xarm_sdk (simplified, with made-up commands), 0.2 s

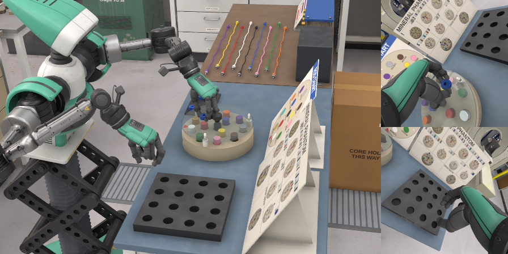R 433 -342 181, 0 -1 -100, 100 1 0, 31, tips 15 24 124, 23 70 125, 6 70 125, -10 40 66, -22 39 59. L 533 -19 145, -1 0 -100, -87 50 1, 20, tips 15 -30 124, 23 -65 125, 6 -65 124, -10 -43 56, -22 -42 51. Base. Camera 849 -1539 1039, -20 83 -52, 98 20 -5
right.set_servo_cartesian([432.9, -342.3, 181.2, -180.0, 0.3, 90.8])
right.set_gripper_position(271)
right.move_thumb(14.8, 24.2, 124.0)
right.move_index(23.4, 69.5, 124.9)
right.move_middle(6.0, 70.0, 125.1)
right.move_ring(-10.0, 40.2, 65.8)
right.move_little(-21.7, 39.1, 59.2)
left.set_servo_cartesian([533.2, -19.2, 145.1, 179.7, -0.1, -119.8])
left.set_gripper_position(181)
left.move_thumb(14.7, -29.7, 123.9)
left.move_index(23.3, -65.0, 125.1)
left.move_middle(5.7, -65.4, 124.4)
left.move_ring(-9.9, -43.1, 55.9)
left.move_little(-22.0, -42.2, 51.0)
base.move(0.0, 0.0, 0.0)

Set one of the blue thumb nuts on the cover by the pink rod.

right.set_servo_cartesian([432.9, -342.0, 181.2, -180.0, 0.3, 90.8])
right.set_gripper_position(267)
right.move_thumb(15.1, 24.5, 124.1)
right.move_index(23.4, 69.4, 125.0)
right.move_middle(6.0, 69.8, 125.1)
right.move_ring(-10.0, 40.3, 65.8)
right.move_little(-21.5, 39.1, 59.1)
left.set_servo_cartesian([539.4, -46.0, 125.5, 180.2, -0.1, -120.7])
left.set_gripper_position(49)
left.move_thumb(16.7, -43.8, 119.9)
left.move_index(22.7, -57.3, 122.7)
left.move_middle(5.7, -58.7, 122.3)
left.move_ring(-10.0, -42.5, 56.1)
left.move_little(-21.7, -42.2, 51.2)
base.move(0.0, 0.2, 0.0)
